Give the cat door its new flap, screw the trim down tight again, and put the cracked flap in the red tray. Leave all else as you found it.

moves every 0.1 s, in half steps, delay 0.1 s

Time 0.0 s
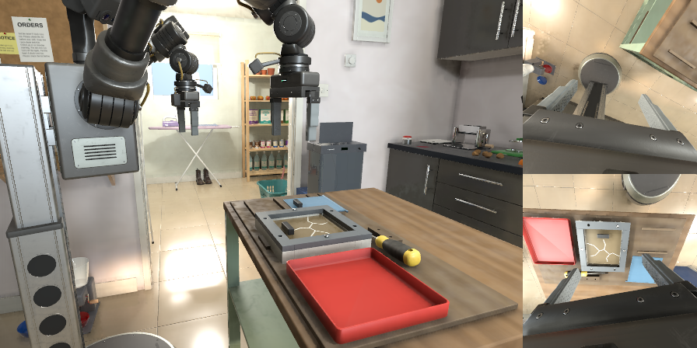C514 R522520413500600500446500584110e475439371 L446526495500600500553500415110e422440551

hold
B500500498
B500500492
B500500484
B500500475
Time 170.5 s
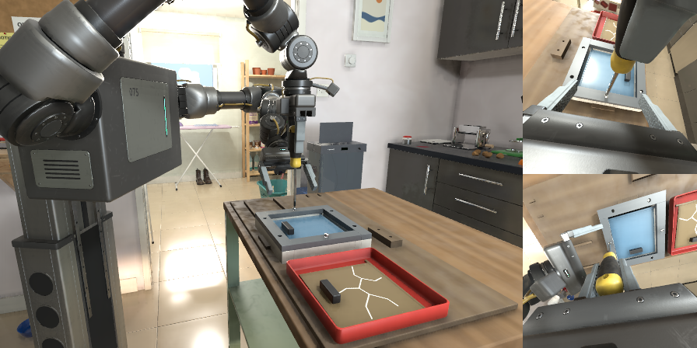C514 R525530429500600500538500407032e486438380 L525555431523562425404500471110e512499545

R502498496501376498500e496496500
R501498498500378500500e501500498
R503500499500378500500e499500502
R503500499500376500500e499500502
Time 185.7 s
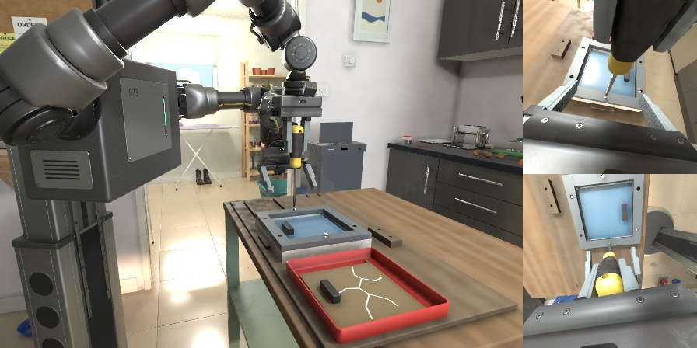C514 R526531430499600500414500449032e493446377 L525555431523562425404500471110e512499545

R497498497501376498500
R497498497501378498500e475472513
R499498497500376500500
R501498498500378500500
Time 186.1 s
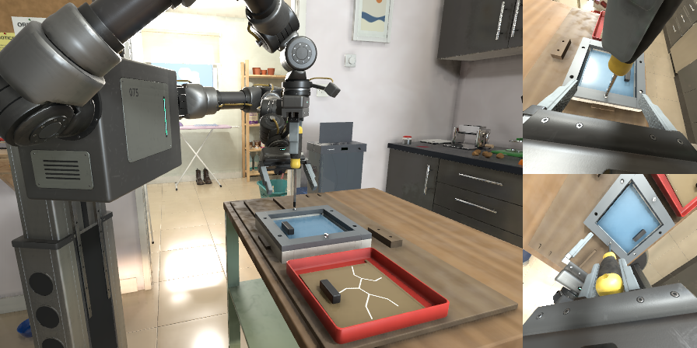C514 R525531429500600500484500401032e488441378 L525555431523562425404500471110e512499545

R501500498500378500500
R499500497500378500500e488486508
R500498496500378500500e495494502
R502498496501376498500e502500496
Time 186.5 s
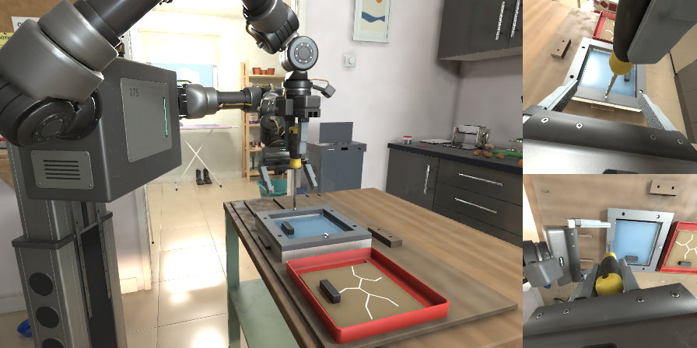C514 R525531429500600500565500424032e484437381 L525555431523562425404500471110e512499545

R503500499500378500500
R503500499500378500500e501500503
R502498501500376500500e503502499
R502498501502376501500e503504497
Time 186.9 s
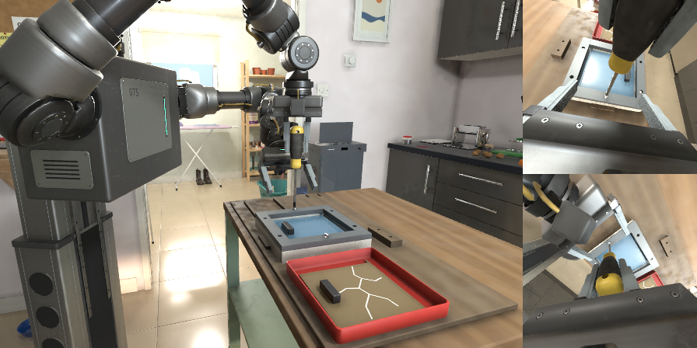C514 R526531428500600500600500501032e484436381 L525555431523562425404500471110e512499545

R503500499500376500500e502504501
R502500501500378500500
R501500503500376500500
R501502503500402500500
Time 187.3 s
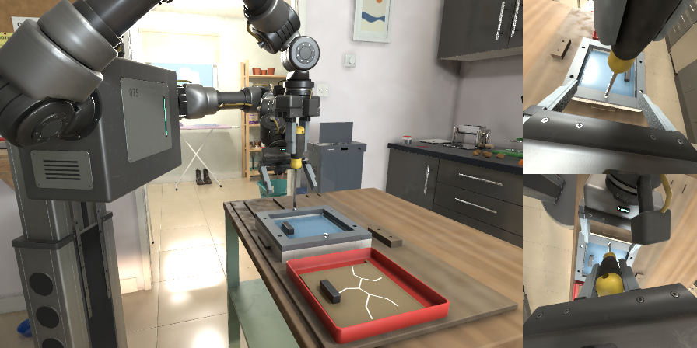C514 R526531429500600500564500577032e484437381 L525555431523562425404500471110e512499545

R499510502500450500500
R500512500
hold
hold
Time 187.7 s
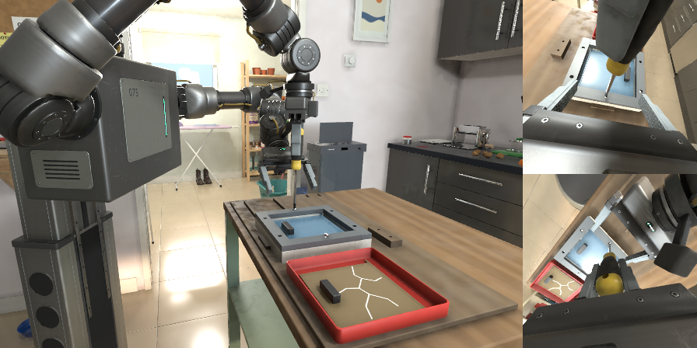C514 R526532429500600500524500597032e482436384 L525555431523562425404500471110e512499545

hold
R500506500500544500500
R499506497500590500500
R499506497502614501500
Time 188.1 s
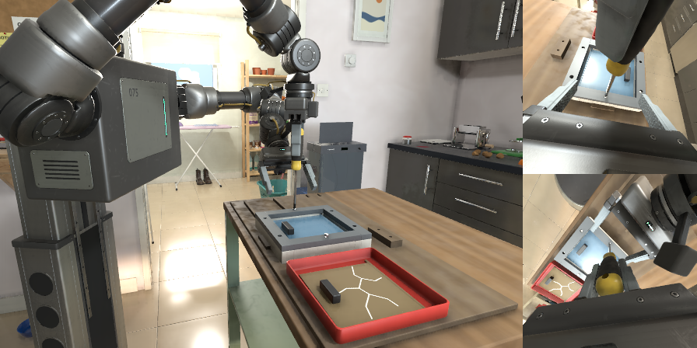C514 R526532429500600500533500594032e483436383 L525555431523562425404500471110e512499545

R499506497502616501500
R498506499502614501500
R496506498502614501500
R496506500502616501500
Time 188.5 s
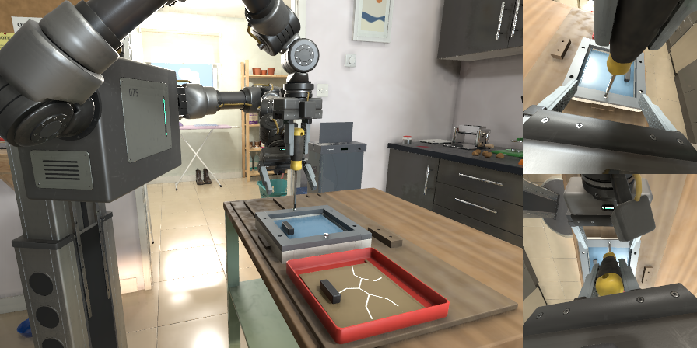C514 R526532429500600500590500543032e487439380 L525555431523562425404500471110e512499545

R497506501502616501500
R497506501502614501500
R497506501502616501500
R497506501502616501500
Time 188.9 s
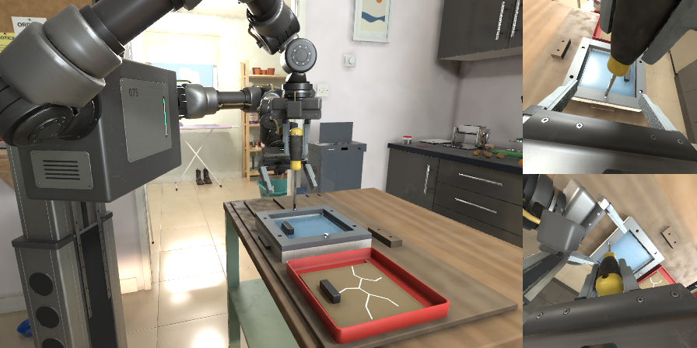C514 R526532429501600499594499465032e491444377 L525555431523562425404500471110e512499545

R499506502504616502500
R499506502504616502500
R498506504502614501500e513516495
R500506504502614501500e507508499
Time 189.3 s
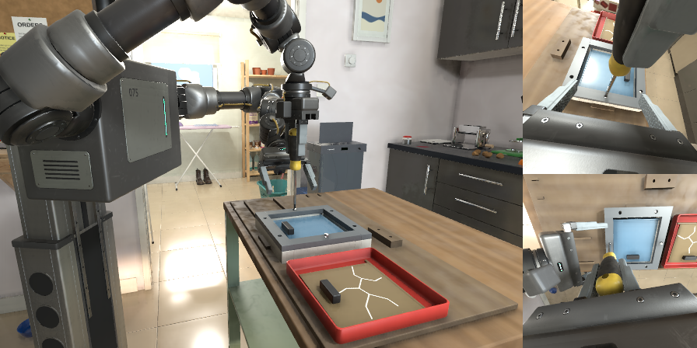C514 R525532429500600500539499408032e495449375 L525555431523562425404500471110e512499545

R500506504502614501500e504504500
R500506504502616501500e505508498
R501506503502614501500e503504499
R503506503502616501500
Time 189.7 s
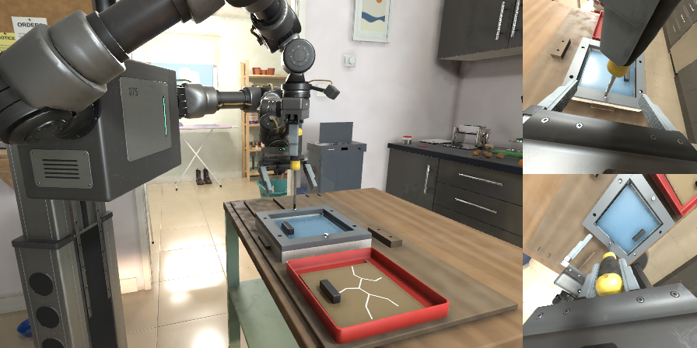C514 R525532429500600499462499408032e496449375 L525555431523562425404500471110e512499545

R503506503502608501500e503504499
R501506503502572501500
hold
R500506500502510501500
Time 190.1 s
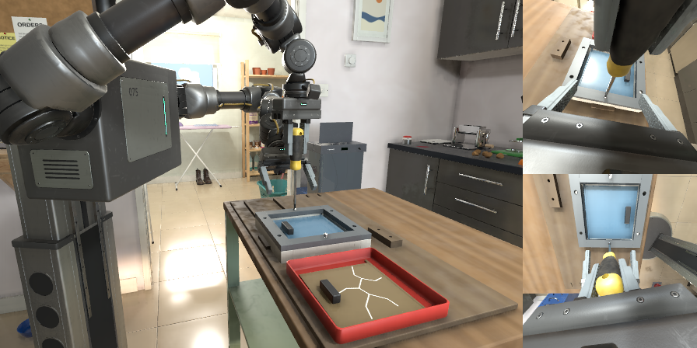C514 R526532430500600500412500452032e496449376 L525555431523562425404500471110e512499545

hold
R502506501502504501500
R500504500502496501500
R500504500500486500500
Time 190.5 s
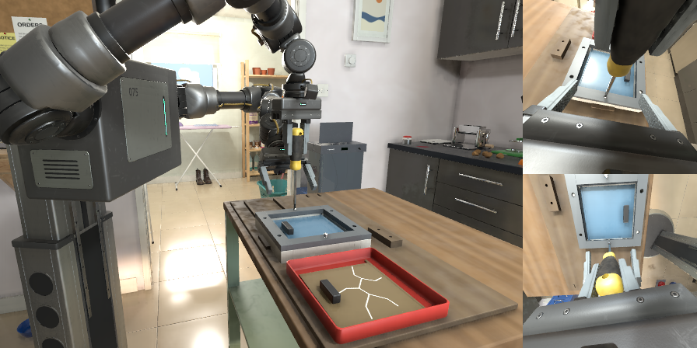C514 R526532430500600500411500454032e496450376 L525555431523562425404500471110e512499545

R500494500500482500500
R500478500
R501466492502492501500
R505468480502486501500
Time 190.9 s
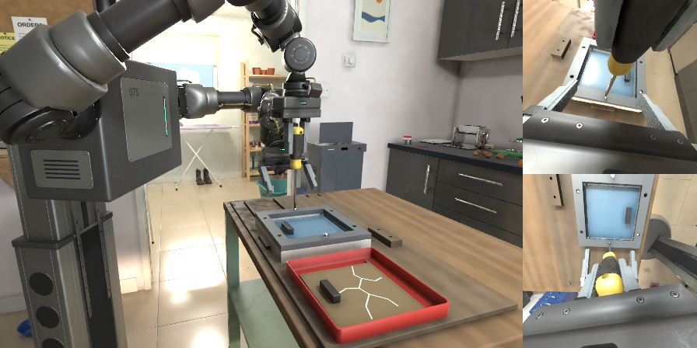C514 R526530430500600500416500446032e495448376 L525555431523562425404500471110e512499545

R513480453500466500500e485474469
R520492421500440500500
R528498394501418498500 L502500490
R533502379500408500500 L506500477
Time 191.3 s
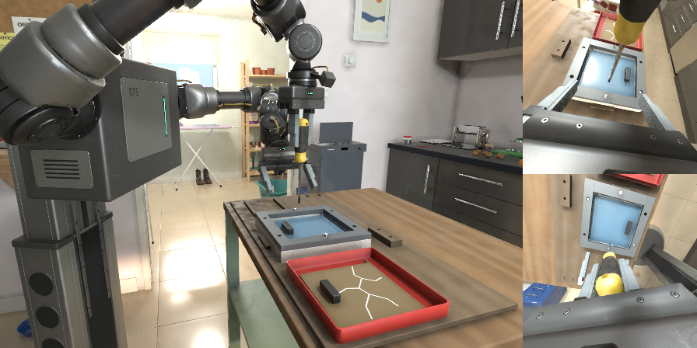C514 R528526421500600500431500428032e492443369 L525555431523562425404500471110e512499545

R533502379500408500500 L513500451
R531500389500412500500 L522500427
R524502414500430500500 L528500405e548498403
R516504446500456500500e488490477 L530498395498500499500e545494395
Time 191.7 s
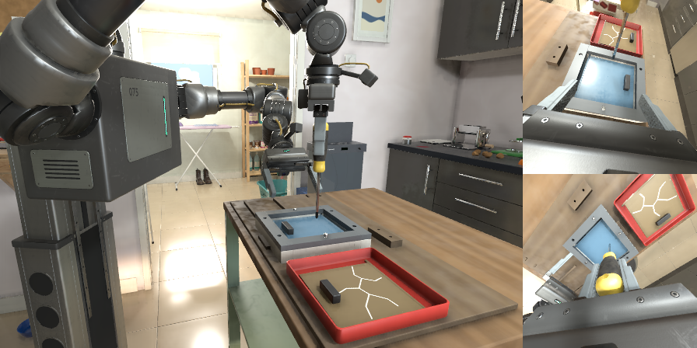C514 R535526397499600500487500401032e489440354 L528555422522562425404500471110e517499536

R507508475500480500500 L530498395e540494393
R501508492498492499500 L529500399
R500504500 L526496415
L518500442
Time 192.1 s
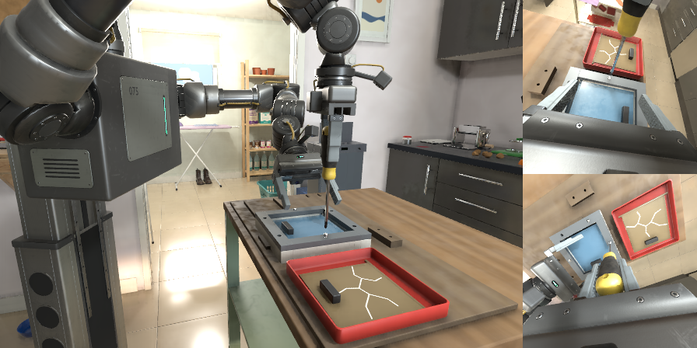C514 R537528390499600500509500400032e488439351 L534555400522562425404500472110e525498514

L510498467
L504498486
hold
hold
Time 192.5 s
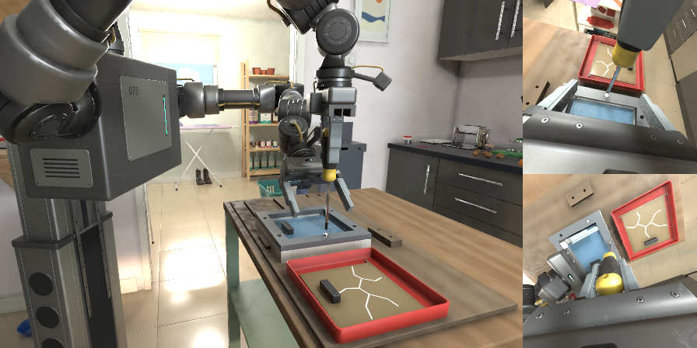C514 R537528390500600500509500400032e488439351 L537555392523562425404500471110e527498506

hold
hold
R498506499501454498500
R498510499501408498500e496502498
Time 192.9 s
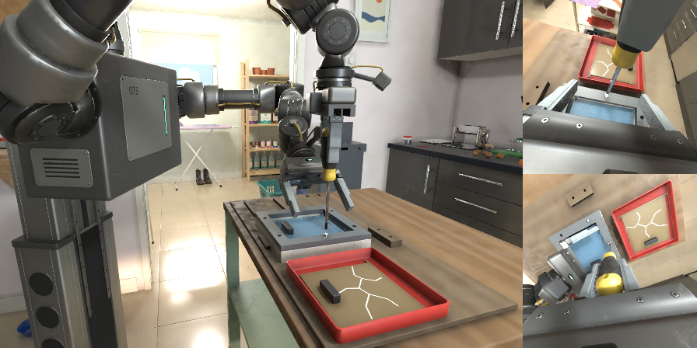C514 R537528390500600500511500401032e488439351 L537555392523562424404500471110e527498506

R498508499500386500500e498504499 L498500499
R501502498500384500500e501504498
R503500497500384500500e501500498
R502502496500392500500e501502498 L500500500
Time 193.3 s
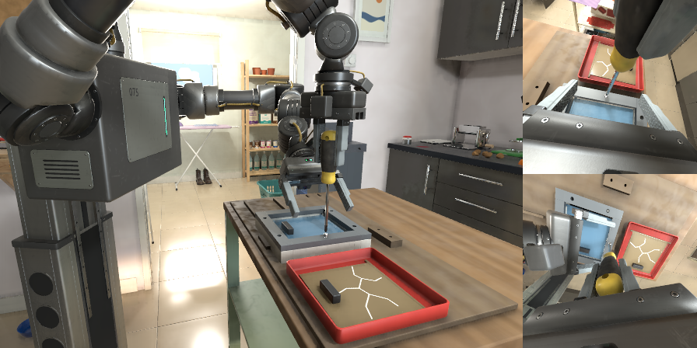C514 R537530389500600500579500438032e488439351 L537555392523561424404500471110e527499506

R501508498500430500500
R500512500500472500500
R499510502
hold
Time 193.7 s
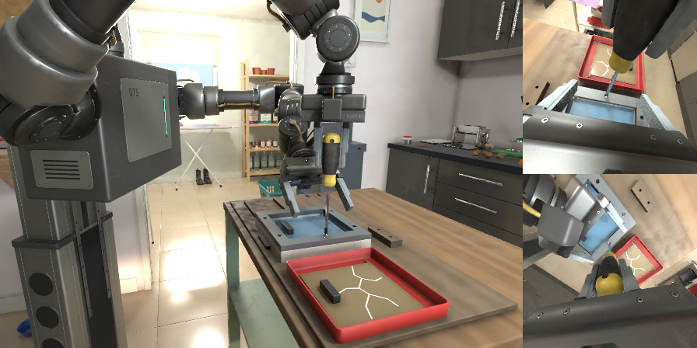C514 R537531389500600500597500476032e488440350 L537555392523561424404500471110e527499506

hold
hold
R500506500502548501500
R499506502502596501500
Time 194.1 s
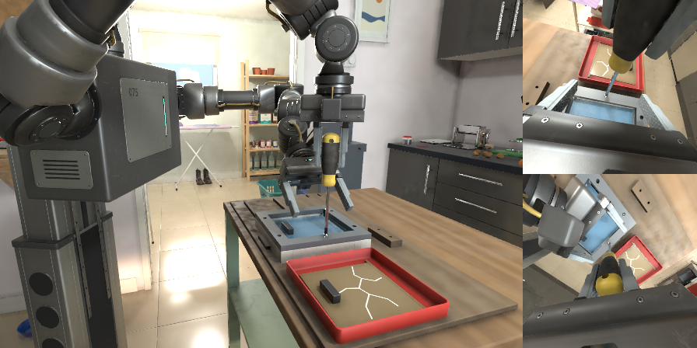C514 R537531389501600500596499474032e488440351 L536555392523561424404500471110e527499506

R499506502502622501500
R499506502502626501500
R498504504502624501500
R500504504502624501500e515522487
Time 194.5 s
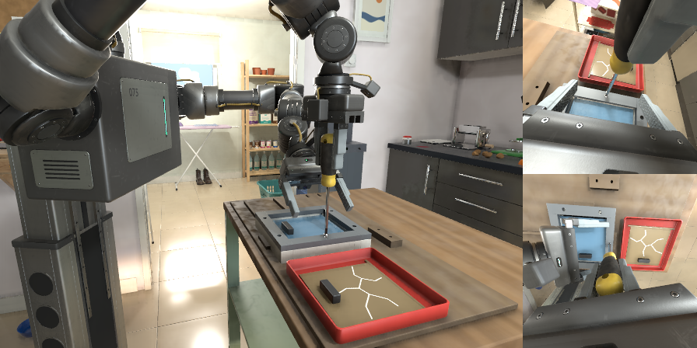C514 R537531390500600499545499411032e491444348 L537555392523561424404500471110e527499506

R500504504502624501500
R500504504503624499500
R502504505503624499500e508514493
R503504503503624499500e503508497
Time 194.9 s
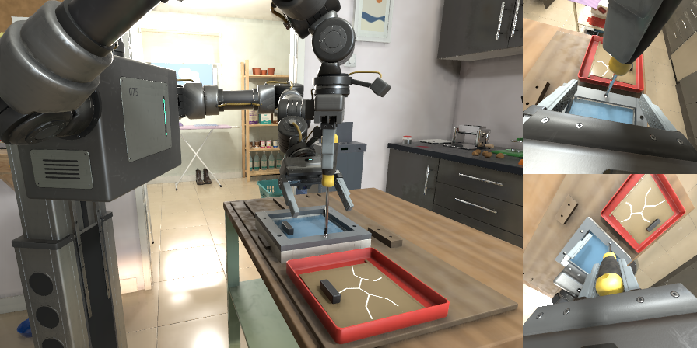C514 R537531390500600499462499408032e494448346 L536555392523561424404500471110e527499506

R505504504503624499500e502502501
R505504502503624499500e503506497
R505504502502624501500e503502499
R506504501503624499500e503506497
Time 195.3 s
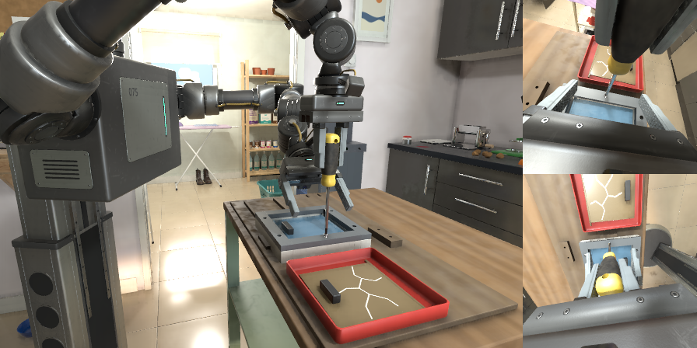C514 R537531391500600499405500470032e495449346 L536555392523561424404500471110e527499506

R504504500503624499500e499500497
R504504500501616498500
R504504502501576498500
hold
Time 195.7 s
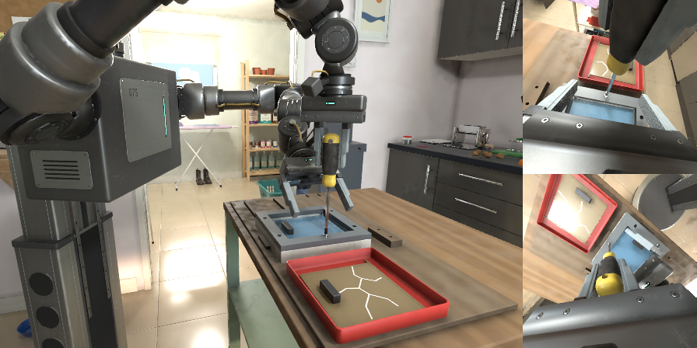C514 R538531391500600499413500549032e495449347 L536555392523561424404500471110e527499506

R503504499503506499500
hold
hold
R502496501
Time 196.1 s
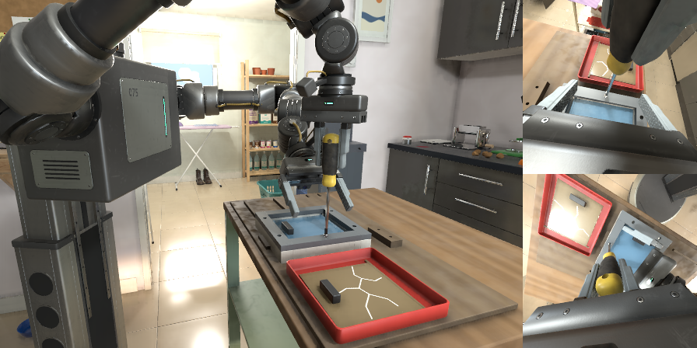C514 R538531390500600500416500554032e495450346 L536555392523561424404500471110e527499506

R500492500501492498500
R497490501501452498500e488480503
R496494500500408500500e485474509
R496496500500384500500
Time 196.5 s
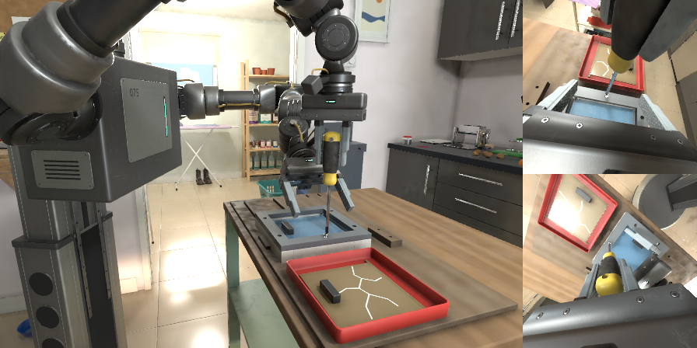C514 R538530390500600500406500534032e494448346 L537555392523562424404500471110e527499506

R497498501500378500500
R498500499500376500500
R498500499500378500500e483474514
R496498498501376498500
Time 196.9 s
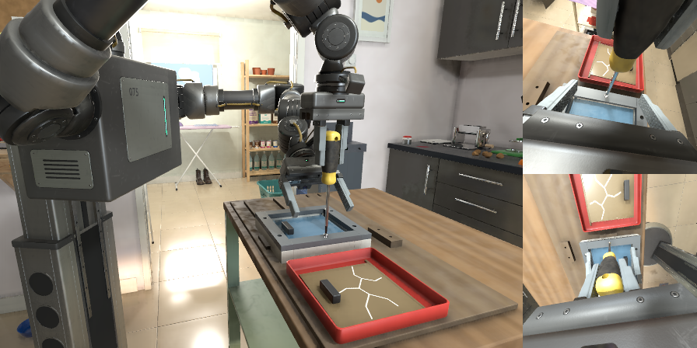C514 R537530390500600500413500451032e492444348 L537555392523561424404500471110e527499506

R496498498501376498500
R499498497501376498500
R500500496498378499500e494494504
R500500496498378499500e501502498
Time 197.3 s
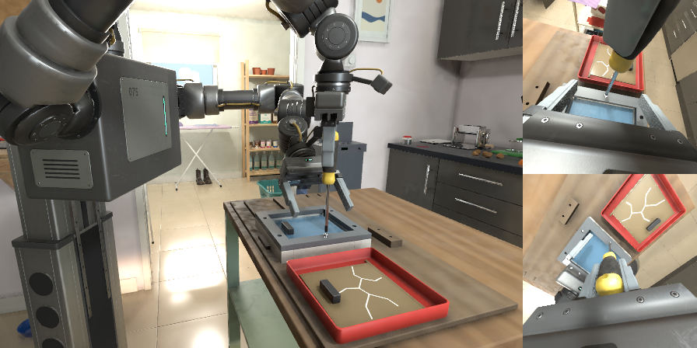C514 R537530390500600500482500402032e488439351 L536555392523561424404500471110e527499506

R501500498500378500500e502504496
R501498498500376500500e500500500
R501500498500376500500e501502498
R501498498500376500500e501500498
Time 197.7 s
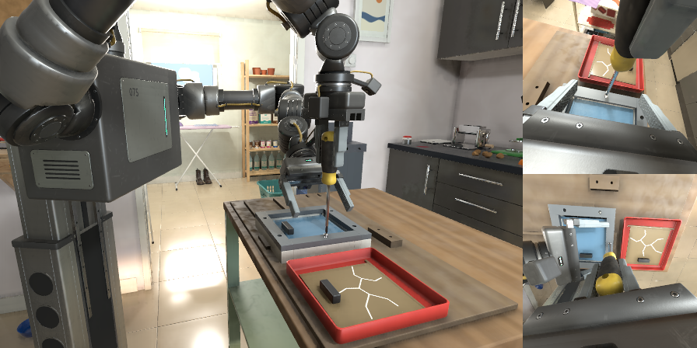C514 R537530389500600500563500423032e488439350 L537555392523562424404500471110e527499506

R503500499500376500500e500500500
R503500499500378500500e499500502
R502500501500378500500e501502503
R502498501500376500500e502500501
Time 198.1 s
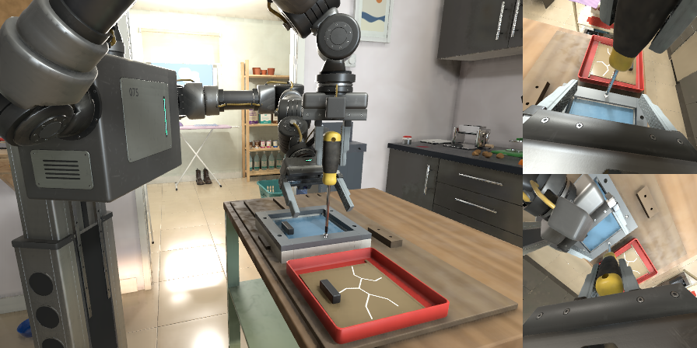C514 R538530389500600500600500498032e488440350 L537555392523562424404500471110e527499506

R501498503500376500500
R501500503500376500500
R501500503500386500500
R502506501501424498500
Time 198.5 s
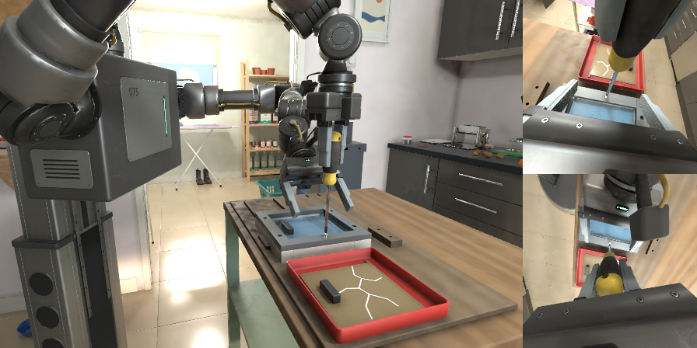C514 R538530389500600500565500576032e488438352 L537555392523562424404500471110e527499506

R500512500500470500500
R498512499500494500500
R500506500
hold
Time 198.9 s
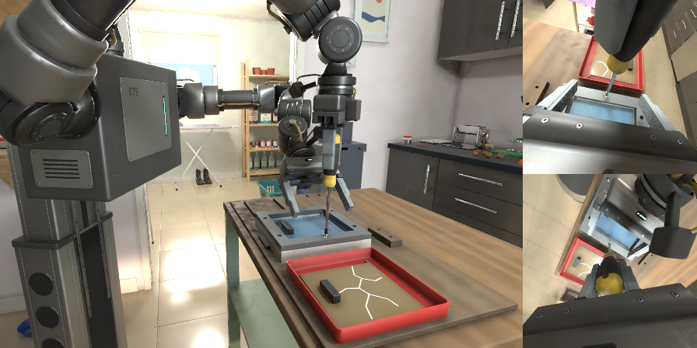C514 R538531390500600500546500589032e487437354 L536555392523561424404500471110e527499506

hold
R500506500500550500500
R498506499500598500500
R499506497502622501500
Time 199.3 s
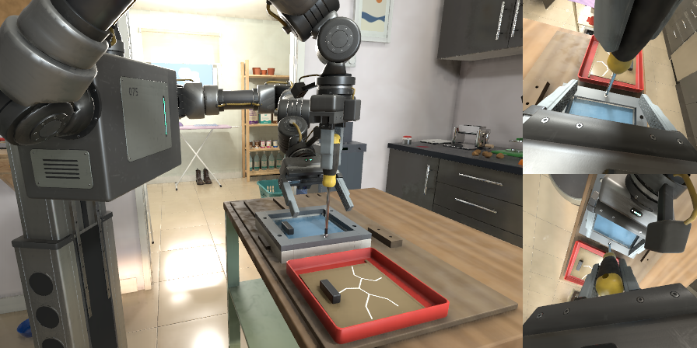C514 R538531390501600500564500577032e487438353 L536555392523561424404500471110e527499506

R499506497502624501500
R499506497502626501500
R498506499502626501500
R497506501502626501500
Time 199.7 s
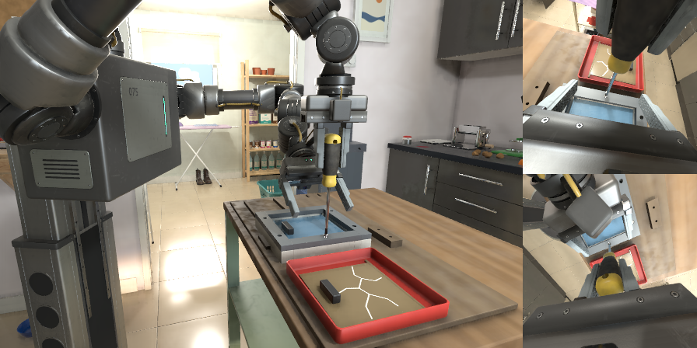C514 R538531389500600500600500502032e491442349 L536555392523561424404500471110e527499506

R497506501502626501500
R497506501502624501500e512522483
R497506501502626501500
R498506504502626501500
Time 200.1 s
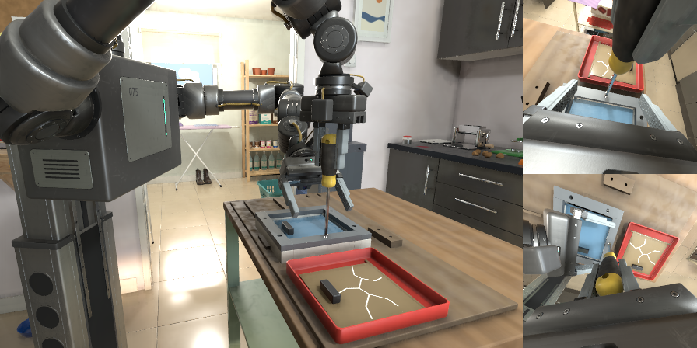C514 R537531389500600500566500425032e493447346 L536555392523561424404500471110e527499506

R498506504502626501500e505512494
R501506503502626501500
R501506503502626501500e501502498
R501506503502624501500e500498500
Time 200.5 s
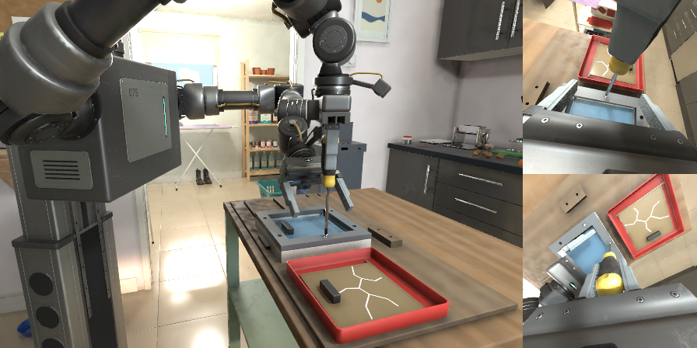C514 R537531390500600500484500401032e495449345 L536555392523561424404500471110e527499506

R501506503500626500500e500498500
R503506503500624500500e504504502
R504506502502624501500e503506499
R504506502502626501500e503506499
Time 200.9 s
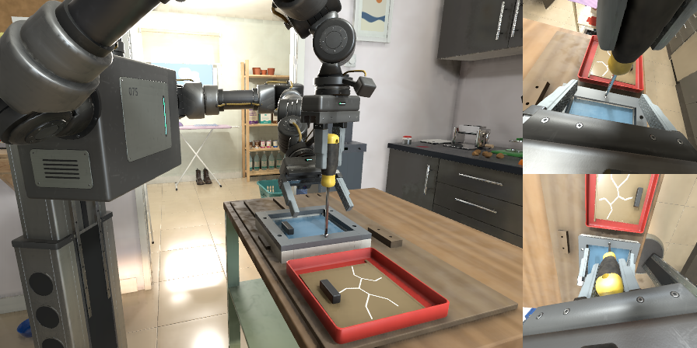C514 R537531390500600500414500449032e495448346 L536555392523561424404500471110e527499506

R504506502502626501500e503506499
R504506502500626500500e503504499
R503504499500616500500e501502498
R503498499502578501500
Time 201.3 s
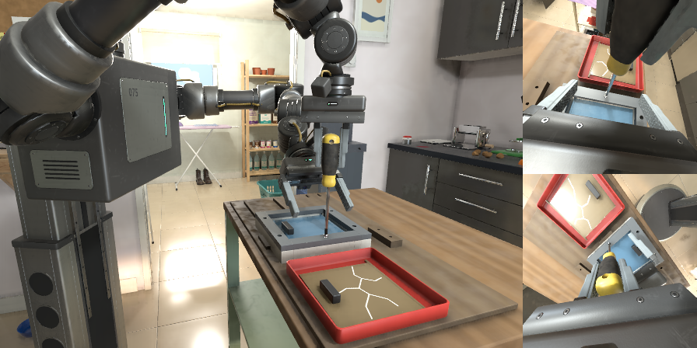C514 R538531391500600500405500533032e495449346 L536555392523561424404500471110e527499506

R501492498502524501500
R500490500500460500500
R497492501501408498500
R495498502501382498500
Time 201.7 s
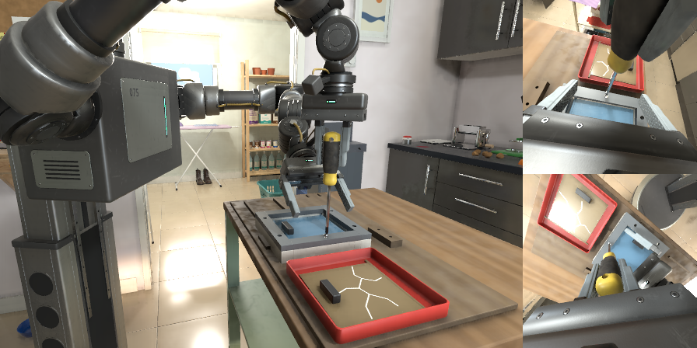C514 R538530390500600500406500534032e494448346 L537555392523562425404500471110e527499506

R496498500500378500500
R498498499498378499500
R498500499500378500500
R498500499501376498500e483474512
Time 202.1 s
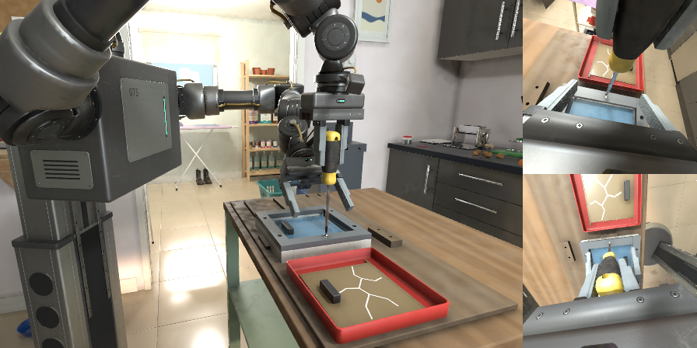C514 R537530390500600500413500451032e492444348 L537555392523562424404500471110e527499506

R497500497501376498500
R497496497501378498500
R499498497500378500500e492492507
R501498498498378499500e499500502
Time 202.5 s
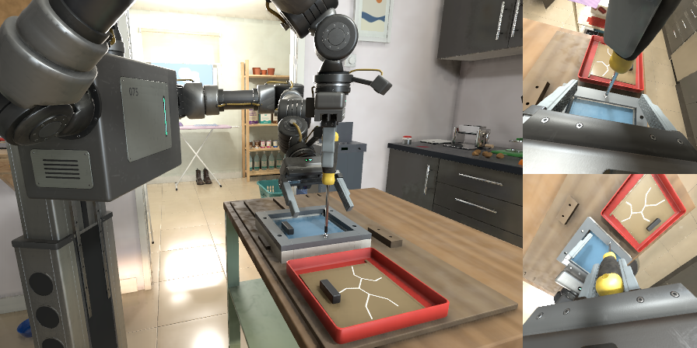C514 R537530390500600501481501402032e489440350 L537555392523561424404500471110e527499506

R501500498498376499500
R501500498500376500500e501500498
R501500498500376500500e502504495
R501500498500378500500
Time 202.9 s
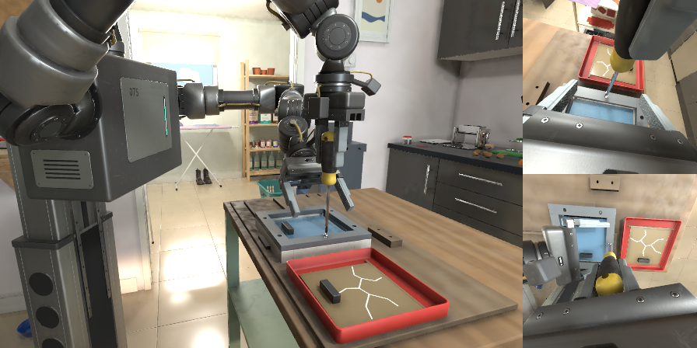C514 R537530390500600500564500423032e488439351 L537555392523561424404500471110e527499506

R502500496500378500500e500502500
R503498499500378500500e503502499
R502498501500378500500e503504497
R502500501500376500500
